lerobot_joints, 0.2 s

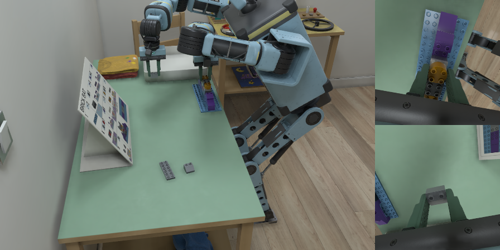R joints 137 11 -104 82 107 -81 -24, 541 -18 154, 0 0 -100, 100 3 0, 31. L joints 135 -1 -103 117 -84 72 27, 301 -60 91, 1 0 -100, -100 -3 -1, 30. Torso joints 345. Base. Camera 559 1457 893, -9 -81 -57, -99 12 -1
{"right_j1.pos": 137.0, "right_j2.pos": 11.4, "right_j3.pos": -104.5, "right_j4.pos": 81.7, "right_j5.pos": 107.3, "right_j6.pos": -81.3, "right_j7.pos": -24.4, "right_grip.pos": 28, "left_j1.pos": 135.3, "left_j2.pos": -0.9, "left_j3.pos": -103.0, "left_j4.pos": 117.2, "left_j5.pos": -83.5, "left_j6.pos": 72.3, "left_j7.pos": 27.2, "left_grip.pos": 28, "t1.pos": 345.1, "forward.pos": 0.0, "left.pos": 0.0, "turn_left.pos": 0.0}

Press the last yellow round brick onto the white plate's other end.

{"right_j1.pos": 137.0, "right_j2.pos": 11.4, "right_j3.pos": -104.5, "right_j4.pos": 81.7, "right_j5.pos": 107.3, "right_j6.pos": -81.3, "right_j7.pos": -24.5, "right_grip.pos": 0, "left_j1.pos": 135.0, "left_j2.pos": -1.1, "left_j3.pos": -103.2, "left_j4.pos": 117.0, "left_j5.pos": -83.7, "left_j6.pos": 72.3, "left_j7.pos": 26.7, "left_grip.pos": 0, "t1.pos": 345.0, "forward.pos": 0.0, "left.pos": 0.1, "turn_left.pos": 0.0}
